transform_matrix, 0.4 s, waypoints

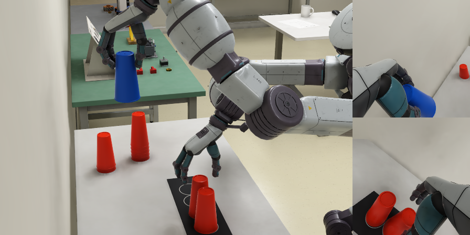R 702 226 153, 1 0 -100, 92 40 1, 88, tips 21 2 153, 30 110 155, 6 110 155. L 909 301 558, 0 0 -100, -99 14 0, 51, tips 21 -20 153, 30 -91 154, 6 -91 154. Base. Camera 657 1653 964, 7 -92 -39, -100 -7 -2
right matrix: -0.398 0.917 0.011 0.702 0.918 0.398 0.003 0.226 -0.002 0.011 -1.000 0.153; gripper: 0.088; thumb: 0.021 0.002 0.153; index: 0.030 0.110 0.155; middle: 0.006 0.110 0.155
left matrix: -0.138 -0.990 -0.001 0.909 -0.990 0.138 -0.001 0.301 0.001 0.001 -1.000 0.558; gripper: 0.051; thumb: 0.021 -0.020 0.153; index: 0.030 -0.091 0.154; middle: 0.006 -0.091 0.154
base: 0.000 0.000 0.000

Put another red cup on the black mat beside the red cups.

right matrix: -0.397 0.918 0.002 0.755 0.918 0.397 -0.002 0.180 -0.003 0.001 -1.000 0.193; gripper: 0.104; thumb: 0.021 -0.006 0.153; index: 0.030 0.119 0.155; middle: 0.006 0.119 0.155
left matrix: -0.138 -0.990 0.000 0.908 -0.990 0.138 -0.005 0.302 0.005 -0.001 -1.000 0.558; gripper: 0.037; thumb: 0.021 -0.026 0.153; index: 0.030 -0.089 0.154; middle: 0.006 -0.089 0.154
